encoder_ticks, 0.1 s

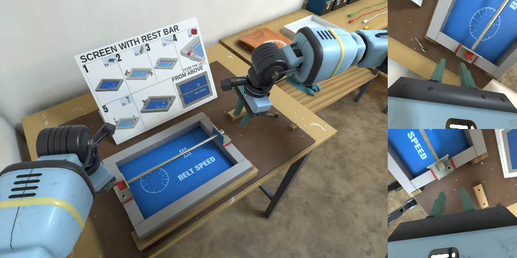R joints 109 19 -95 84 -94 76 -11, 552 -41 989, 16 12 -98, 96 -24 12, 35. L joints 111 54 -99 81 -88 73 -47, 582 380 987, 19 -7 -98, -95 -28 -16, 34. Torso joints 471. Base. Camera 209 339 1532, 54 -34 -77, -55 -84 -2
3286,2262,972,3004,977,2912,1927,35,3314,2667,923,2975,1041,2876,1511,34,471,0,0,2048

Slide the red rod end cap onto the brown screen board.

3288,2197,971,2925,1007,2951,1862,35,3320,2645,918,2967,1052,2921,1466,34,472,0,0,2048
